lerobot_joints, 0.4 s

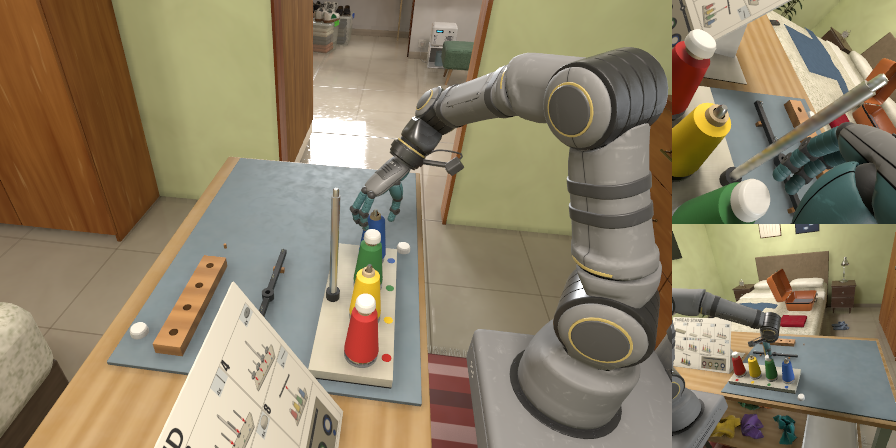R joints 26 15 -34 108 49 70 -113, 350 -246 191, 1 0 -100, 85 53 0, 43, tips 12 11 105, 18 67 106, 3 67 106. Torso joints 530. Base. Camera 352 420 662, 9 -80 -59, -99 -13 3
{"j1.pos": 26.4, "j2.pos": 14.5, "j3.pos": -33.6, "j4.pos": 107.9, "j5.pos": 49.0, "j6.pos": 69.9, "j7.pos": -113.5, "grip.pos": 54, "thumb_x.pos": 12.4, "thumb_y.pos": 11.4, "thumb_z.pos": 104.7, "index_x.pos": 18.0, "index_y.pos": 67.4, "index_z.pos": 105.7, "middle_x.pos": 3.1, "middle_y.pos": 67.3, "middle_z.pos": 105.7, "t1.pos": 529.8, "forward.pos": 0.0, "left.pos": 0.0, "turn_left.pos": 0.0}

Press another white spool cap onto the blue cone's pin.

{"j1.pos": 38.5, "j2.pos": 25.1, "j3.pos": -37.7, "j4.pos": 93.4, "j5.pos": 53.7, "j6.pos": 77.1, "j7.pos": -111.4, "grip.pos": 54, "thumb_x.pos": 12.5, "thumb_y.pos": 10.9, "thumb_z.pos": 104.6, "index_x.pos": 18.0, "index_y.pos": 67.4, "index_z.pos": 105.8, "middle_x.pos": 3.9, "middle_y.pos": 67.8, "middle_z.pos": 105.0, "t1.pos": 529.8, "forward.pos": 0.0, "left.pos": 0.2, "turn_left.pos": 0.0}
